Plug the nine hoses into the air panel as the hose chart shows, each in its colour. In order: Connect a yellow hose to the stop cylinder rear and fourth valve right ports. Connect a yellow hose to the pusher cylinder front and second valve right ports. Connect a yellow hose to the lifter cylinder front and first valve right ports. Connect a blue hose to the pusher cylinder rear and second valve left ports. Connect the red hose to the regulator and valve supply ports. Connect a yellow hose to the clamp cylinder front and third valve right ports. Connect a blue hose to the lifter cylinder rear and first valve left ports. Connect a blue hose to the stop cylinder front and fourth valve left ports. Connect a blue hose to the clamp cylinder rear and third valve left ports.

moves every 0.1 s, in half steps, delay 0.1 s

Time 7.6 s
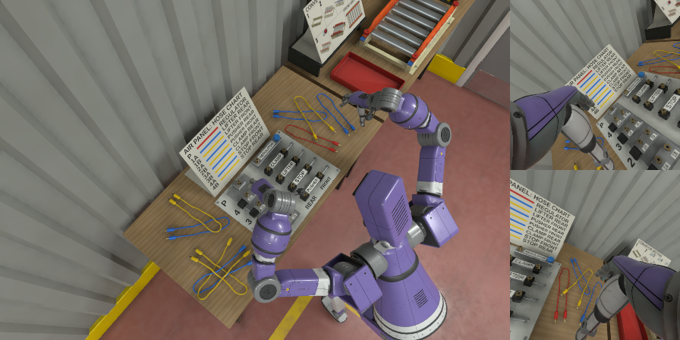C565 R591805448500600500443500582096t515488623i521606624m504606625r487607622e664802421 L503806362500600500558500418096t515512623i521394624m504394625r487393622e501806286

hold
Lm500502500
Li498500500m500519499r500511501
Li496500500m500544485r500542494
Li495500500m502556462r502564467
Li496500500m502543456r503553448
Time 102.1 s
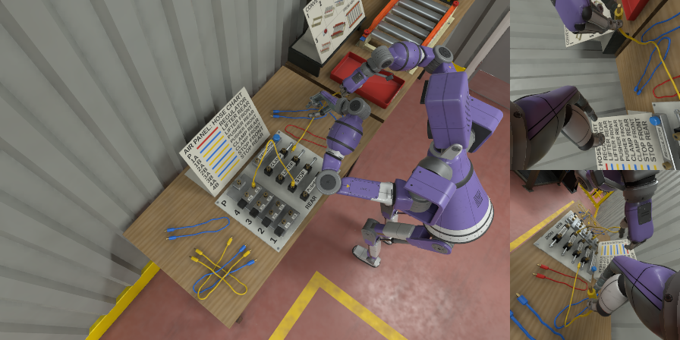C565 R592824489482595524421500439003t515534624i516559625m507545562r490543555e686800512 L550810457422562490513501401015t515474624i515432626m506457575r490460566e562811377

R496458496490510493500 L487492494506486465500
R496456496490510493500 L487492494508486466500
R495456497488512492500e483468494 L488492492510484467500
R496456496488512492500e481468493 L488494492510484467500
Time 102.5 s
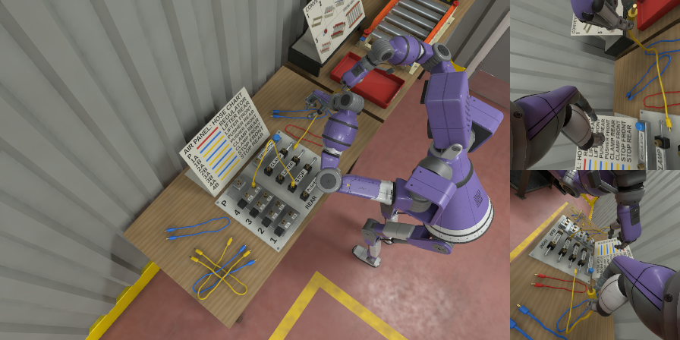C565 R592815487488598517417500445003t515534624i516559625m507545562r490543555e682796511 L548809455442580486523500403014t515473624i515432626m506457575r490460566e562810379

R497458496488510492500 L487494491510486467500
R496458496488510492500 L487498491510486467500
R495454497487510494500 L487498494512486466500
R496454496487510494500 L488502492514486467500
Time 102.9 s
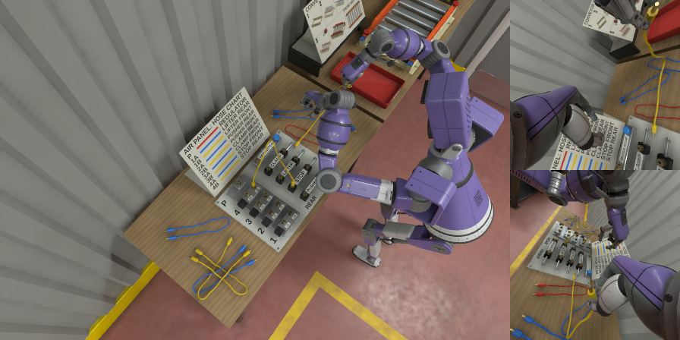C565 R591806486495600509412500452003t515534624i516559625m507545562r490543555e678790509 L547808454465593487534500406014t515473624i515432626m506457575r490460566e563810380

R496454498486512493500 L487504491515486470500e494500477
R496452496486512493500 L487508489515486470500e491496469
R496448496486512493500 L487512489516484468500
R496448496486512493500 L487514489518486469500
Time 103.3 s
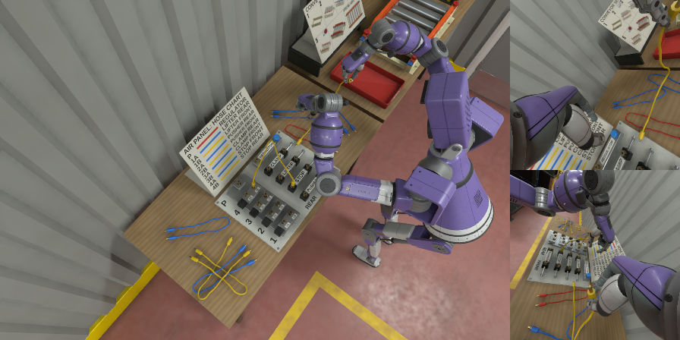C565 R590796485500600498409500459003t515534624i516559625m507545562r490543555e674785507 L545810452489599495543500410014t515473624i515432626m506457575r490460566e562810376

R495446497485514495500 L487514489518486469500
R496448496485514495500 L487516489517486470500
R496450496485512495500e487468485 L487516489519486471500
R496450496485512495500 L487516489520486472500
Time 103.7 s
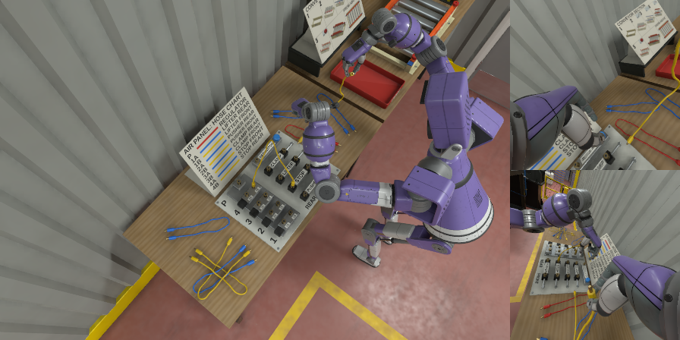C565 R589785484504599487405500468003t515534624i516559625m507545562r490543555e669780504 L543813451512599507553500415014t515473624i515432626m506457575r490460566e562815372

R496448496484512497500 L487516489520484472500
R496450498484512497500 L490518488520486472500
R496448498482514496500 L490518488523486471500
R497450496484514497500 L490518488522486473500
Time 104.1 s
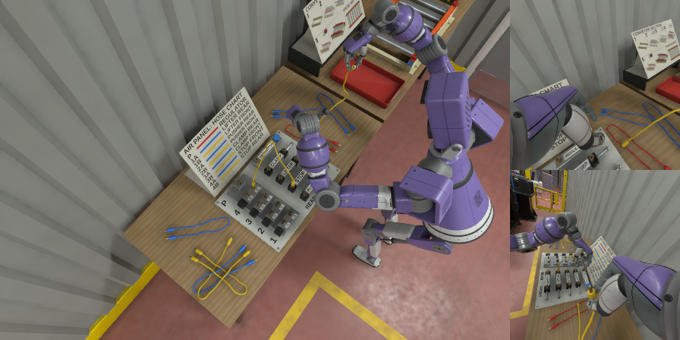C565 R589774483506597475403500476003t515534624i516559625m507545562r490543555e666774501 L542816449530592524562500421014t515473624i515432626m506457575r490460566e563823367

R496450494484512497500 L490518488521486475500
R497456496486510497500 L491516491520488477500
R497464496487508498500 L493512492518490482500
R498472499492508498500 L495510493513492487500
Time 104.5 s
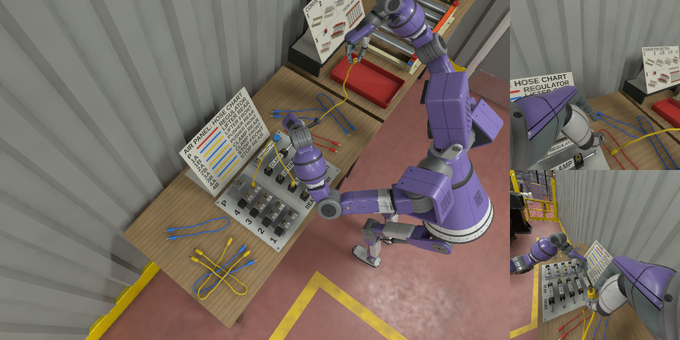C565 R588764481506593463401500485003t515534624i516559625m507545562r490543555e663769497 L540819447543580541569500428014t515473624i515432626m506457575r490460566e565831362

R498480499494506499500 L497508496509494491500
R500490500 L498504499505496494500
R500496500 L500502500
hold
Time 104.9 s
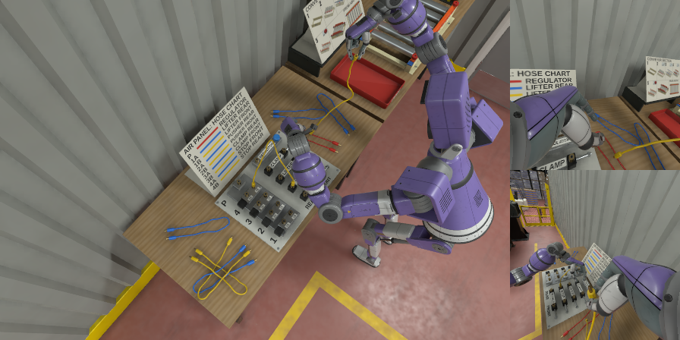C565 R588759481505591458401500489002t515534624i516559626m507545562r490543555e662766495 L539820447547573549572500431014t515473624i515432626m506457575r490460566e567835360

hold
hold
hold
hold
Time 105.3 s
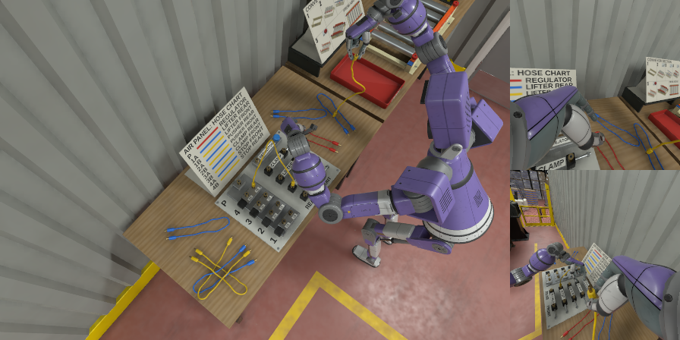C565 R588759481504591458401500489002t516534624i516559626m507545562r490543555e662766495 L539820447547573549573500431014t515473624i515432626m506457575r490460566e567835360

hold
hold
hold
hold
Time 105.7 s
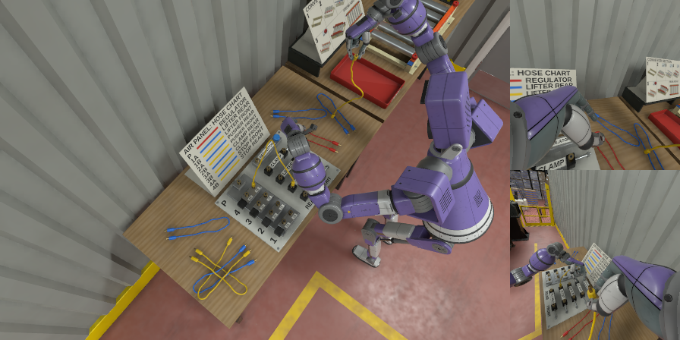C565 R588759481504591458401500489002t516534624i516559626m507545562r490543555e662766495 L539820447547573549573500431014t515473624i515432626m506457575r490460566e567835360

hold
hold
hold
hold
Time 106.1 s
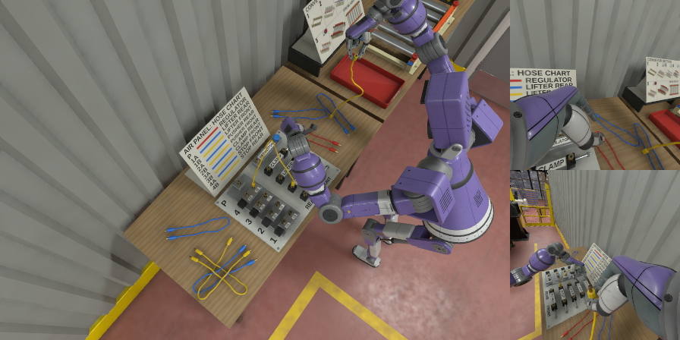C565 R588759481504591458401500489002t516534624i516559626m507545562r490543555e662766495 L539820447547573549573500431014t515473624i515432626m506457575r490460566e567835360

hold
hold
hold
hold
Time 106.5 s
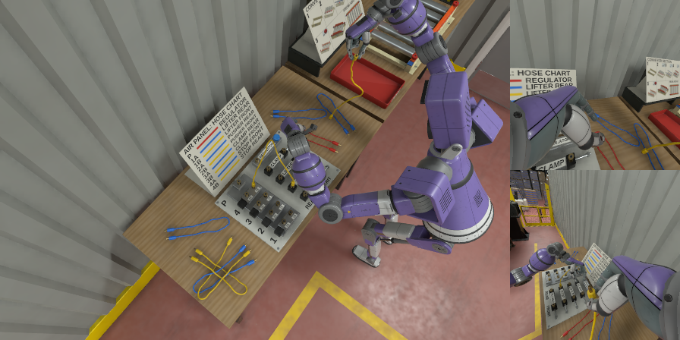C565 R588759481504591458401500489002t516534624i516559626m507545562r490543555e662766495 L539820447547573549573500431014t515473624i515432626m506457575r490460566e567835360

hold
hold
hold
hold
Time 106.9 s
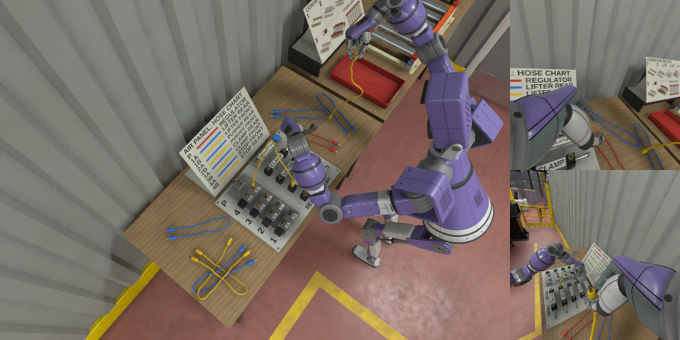C565 R588759481504591458401500489002t516534624i516559626m507545562r490543555e662766495 L539820447547573549573500431014t515473624i515432626m506457575r490460566e567835360

hold
L505510507
L514524516
L526544528
L535560537
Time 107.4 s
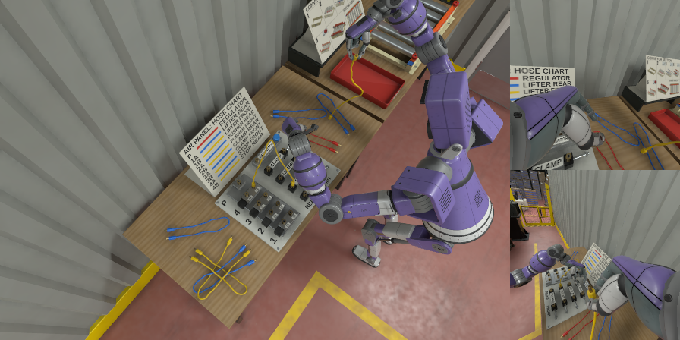C565 R588759481504591458401500489002t516534624i516559626m507545562r490543555e662766495 L541824449547573549573500431014t515473624i515432626m506457575r490460566e568836360

L543576548
L546580552
L551584554
L548580553
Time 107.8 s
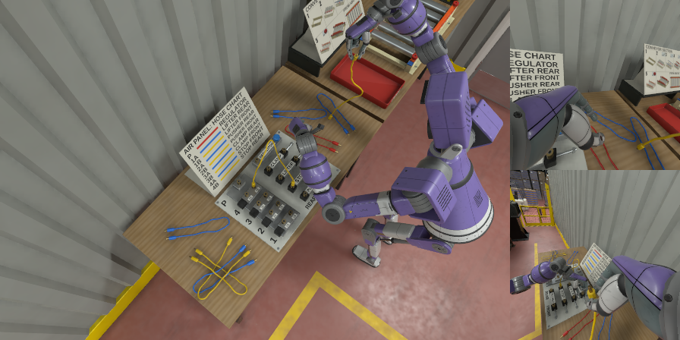C565 R588759481504591458401500489002t516534624i516559626m507545562r490543555e662766495 L550839459547573549572500431014t515473624i515432626m506457575r490460566e573845362

L545578549
L540568542
L531552531
L519532520
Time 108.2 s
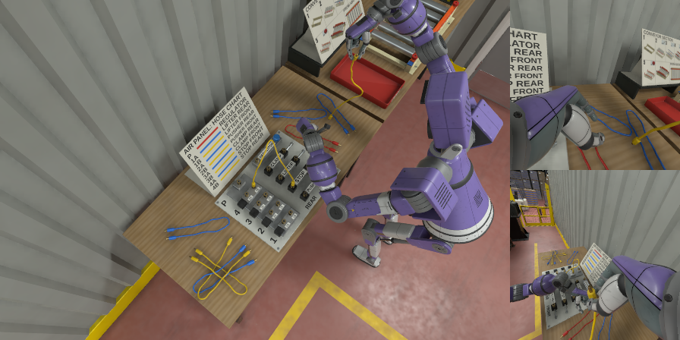C565 R588759481504591458401500489002t516534624i516559626m507545562r490543555e662766495 L560855469547573549572500431014t515473624i515432626m506457575r490460566e580854366

L508516511
hold
hold
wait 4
L506506505502500501500t500503500i500497500
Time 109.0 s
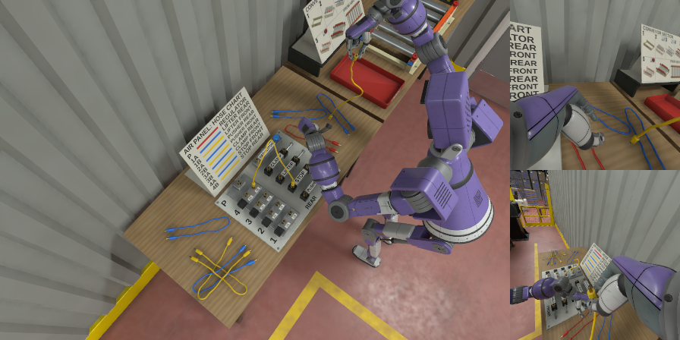C565 R588759481504591458401500489002t516534624i516559626m507545562r490543555e662766495 L561858471547573549573500431014t515473624i515432626m506457575r490460566e582856367

L514516512503500504500
L527530522504502504500
L536538531508500506500
L544546537510500507500
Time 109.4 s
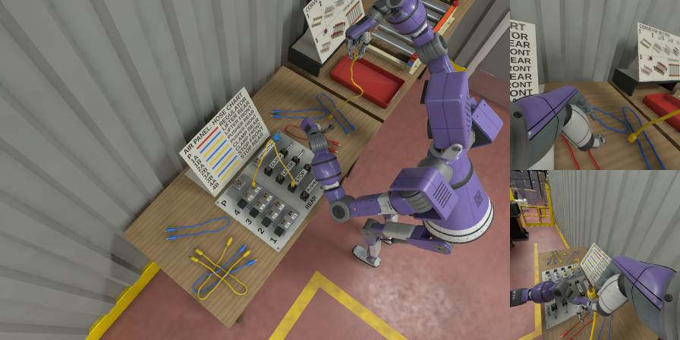C565 R588759481504591458401500489002t516534624i516559626m507545562r490543555e662766495 L565862474546573551572503431018t515476624i515429626m506457575r490460566e585858368

L549552542510500507500
L547550541510500507500
L545546540508500506500
L540538536506500505500
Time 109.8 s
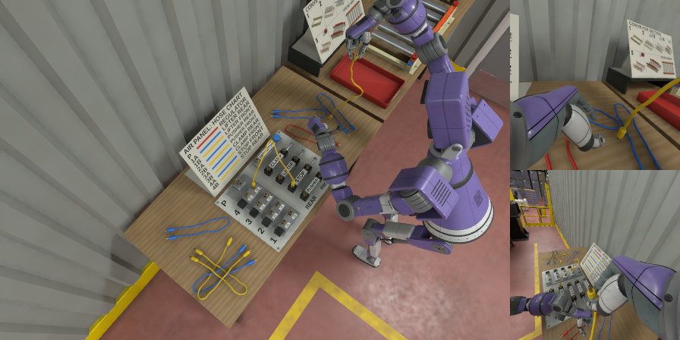C565 R588759481504591458401500489002t516534624i516559626m507545562r490543555e662766495 L575872483542571556572512431018t515476624i515429626m506457575r490460566e593864370

L537530534504500504500
L530520530e511502514
L526514528e494494513
L519510525e487490509
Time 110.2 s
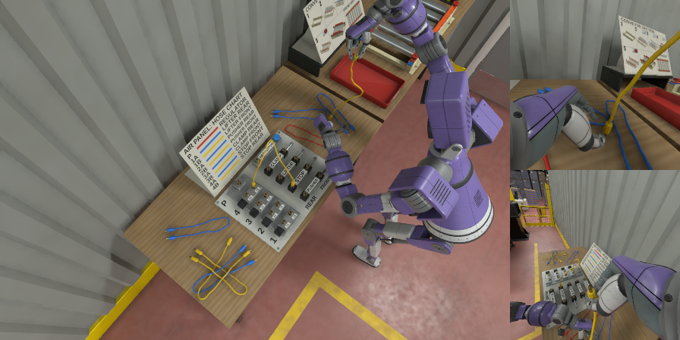C565 R588759481504591458401500489002t516534624i516559626m507545562r490543555e662766495 L582878490540571558571516431018t515476624i515429626m506457575r490460566e599867374

L518508522e488492510
L514506516e494494508
L509504509
L504502504
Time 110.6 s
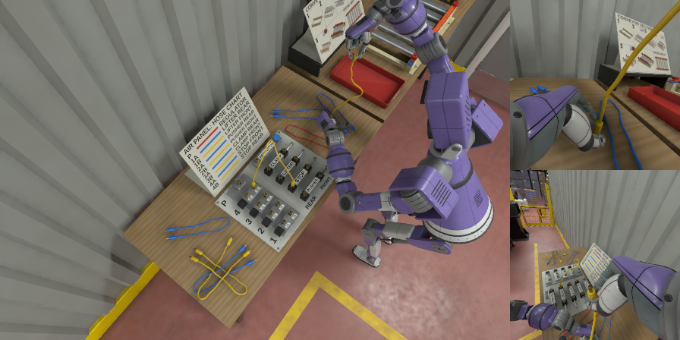C565 R588759481504591458401500489002t516534624i516559626m507545562r490543555e662766495 L586880494540571558571515431018t515476624i515429626m506457575r490460566e597865376

hold
L500500500
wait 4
L496500500501498498500t500495500i500504500
L494500499
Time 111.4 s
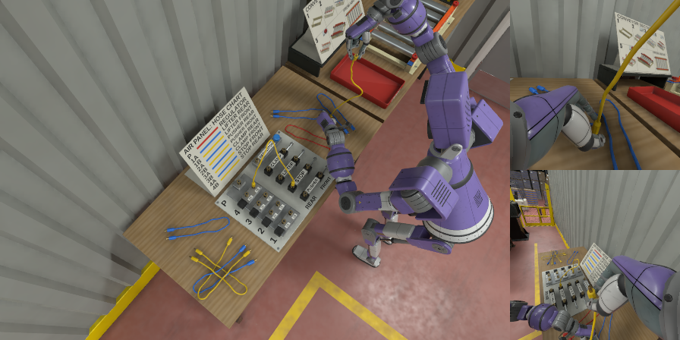C565 R588759481504591458401500489002t516534624i516559626m507545562r490543555e662766495 L586880494540571558571515431018t515476624i515429626m506457575r490460566e597865377

Li500504500
Lt500496500i500505500
Lt500497500
Lt500497500i500505500
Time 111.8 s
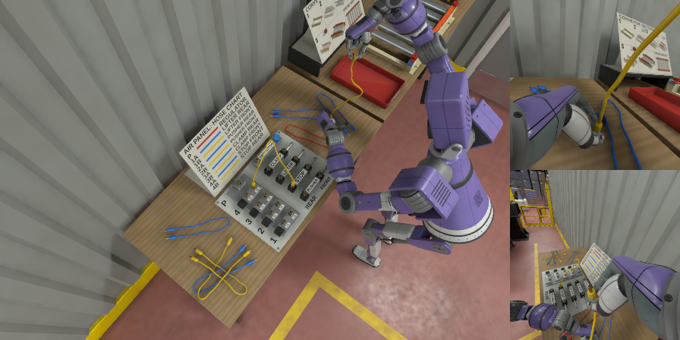C565 R588759481504591458401500489002t516534624i516559626m507545562r490543555e662766495 L585880494540570558572515432011t515471624i516433626m506457574r490460566e597865377

Lt500497500i500505500
Lt500497500i500505500
Lt500497500i501505500
Lt500501500i500502500
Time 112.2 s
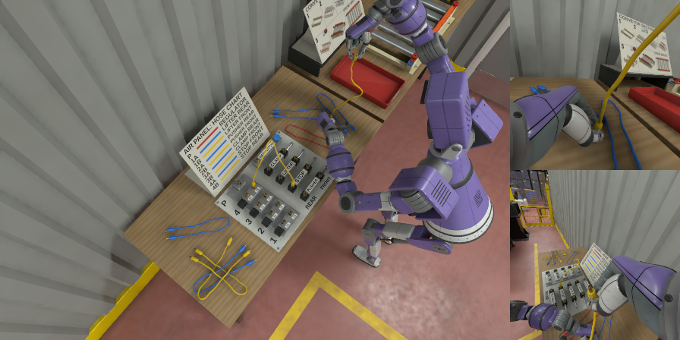C565 R588759481504591458401500489002t516534624i516559626m507545562r490543555e662766495 L585880494540570558572515432005t515468624i516439626m506457574r490460566e597865377

Lt501491497i502511496m500500498r500500499
Lt502480493i503520492m500500497r500500497
Lt503473489i505525488m500500497
Lm500500497r500500497
